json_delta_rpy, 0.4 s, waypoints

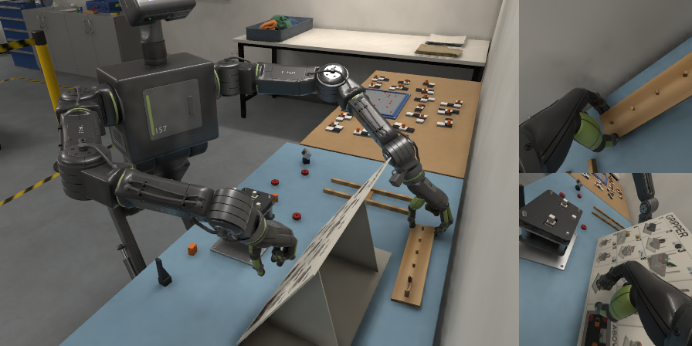R 575 -47 104, 0 0 -100, -10 99 0, 31, tips 15 24 125, 24 70 125, 6 69 125, -10 40 66, -21 39 59. L 656 427 20, 0 0 -100, -91 -41 0, 46, tips 17 -15 125, 23 -76 125, 6 -76 125, -10 -43 56, -22 -42 51. Base. Camera 1053 -429 673, -69 52 -50, 61 79 -2

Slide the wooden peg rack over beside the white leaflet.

{"right": {"position": {"x": 0.1, "y": 0.0, "z": -0.1}, "thumb": {"thumb_x": 0.1, "thumb_y": 0.1, "thumb_z": 0.0}, "index": {"index_x": 0.0, "index_y": -0.1, "index_z": 0.0}, "ring": {"ring_x": 0.0, "ring_y": 0.0, "ring_z": 0.1}, "little": {"little_x": 0.2, "little_y": 0.0, "little_z": 0.0}}, "left": {"position": {"x": 0.1, "y": -0.9, "z": -0.8}, "rotation": {"roll": 0.0, "pitch": -0.1, "yaw": 0.0}, "grip": 0.46, "thumb": {"thumb_x": 0.3, "thumb_y": 0.8, "thumb_z": 0.0}, "index": {"index_x": -0.1, "index_y": -1.3, "index_z": -0.2}, "middle": {"middle_x": 0.0, "middle_y": -0.8, "middle_z": 0.0}, "ring": {"ring_x": -0.1, "ring_y": -0.3, "ring_z": -0.2}, "little": {"little_x": 0.3, "little_y": 0.1, "little_z": 0.0}}, "base": {"forward": 0.0, "left": -0.3, "turn_left": 0.0}}
